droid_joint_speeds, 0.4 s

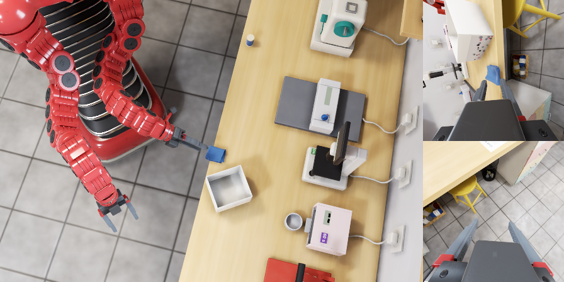R joints -27 17 30 19 43 -34 7, 744 -193 80, 48 0 -88, 0 -100 0, 70. L joints -9 8 -27 25 -94 -26 -52, 638 164 48, 57 58 -58, -41 -41 -82, 30. Torso joints 566. Camera 1081 -95 1657, -26 18 -95, 52 86 2

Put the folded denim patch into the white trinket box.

[0.00, 0.00, 0.00, 0.00, 0.00, 0.00, 0.00, 0.12, -0.06, -0.04, 0.10, -0.02, -0.02, 0.05, 0.27, 0.62, 0.000]
